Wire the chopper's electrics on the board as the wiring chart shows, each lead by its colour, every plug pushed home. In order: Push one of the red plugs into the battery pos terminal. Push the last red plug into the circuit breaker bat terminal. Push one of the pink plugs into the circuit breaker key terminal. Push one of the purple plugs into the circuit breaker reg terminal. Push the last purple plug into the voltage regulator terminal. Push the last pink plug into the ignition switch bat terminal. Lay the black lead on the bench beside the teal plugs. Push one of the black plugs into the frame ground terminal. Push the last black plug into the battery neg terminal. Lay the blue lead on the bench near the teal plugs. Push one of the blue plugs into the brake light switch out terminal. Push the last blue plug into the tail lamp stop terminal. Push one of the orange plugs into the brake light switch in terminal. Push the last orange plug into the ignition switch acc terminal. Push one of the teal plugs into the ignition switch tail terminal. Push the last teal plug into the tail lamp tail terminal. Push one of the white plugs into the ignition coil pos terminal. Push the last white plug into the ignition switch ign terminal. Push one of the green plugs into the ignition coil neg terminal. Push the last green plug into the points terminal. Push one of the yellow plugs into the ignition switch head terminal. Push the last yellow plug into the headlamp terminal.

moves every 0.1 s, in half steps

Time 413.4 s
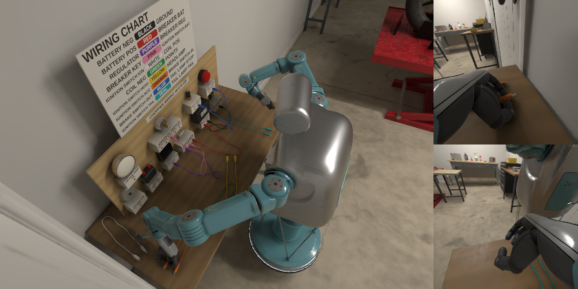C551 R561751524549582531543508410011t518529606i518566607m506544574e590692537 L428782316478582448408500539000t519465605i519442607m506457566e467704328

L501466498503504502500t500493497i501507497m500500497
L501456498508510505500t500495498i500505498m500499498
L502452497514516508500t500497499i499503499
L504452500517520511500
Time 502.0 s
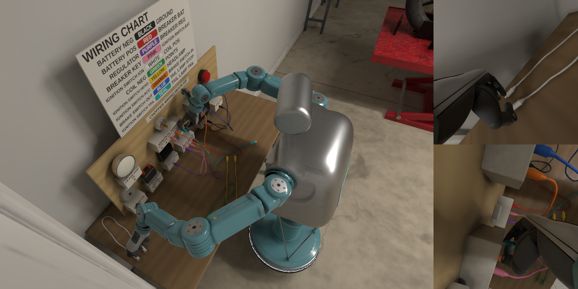C551 R439724456423542452533590527000t510538603i518556608m506545563e532686501 L401772331504600497560500580010t518471606i518435608m506456574e472696317

R522500488t506508497i503488493
R541500476t505507498i502490494
R557498469503502499500t505503500i502493497m500500499
R569500468510508504500t505503500i501494497
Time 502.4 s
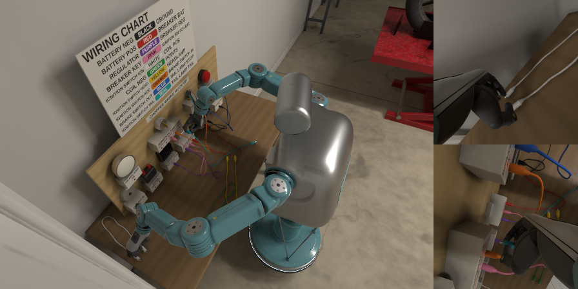C551 R447724452423543453533590528000t512536604i518556609m506545563e535684505 L401772331504600497560500580010t518471606i518435608m506456574e472696317

R576504465517512506500t504505499
R576508465521514508500t503506497i501492495
R567508469519512507500t502508497i502491495
R550508477514510504500t502508496i502491494
